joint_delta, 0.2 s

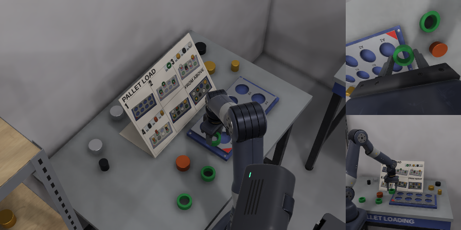R joints 37 28 99 1 53 -38, 377 -234 102, 0 1 -100, -1 100 1, 55. Torso joints 520. Base. Camera -172 582 1616, 40 -43 -81, -77 -64 -4

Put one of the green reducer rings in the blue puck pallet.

R542525466496508461485 B500500500
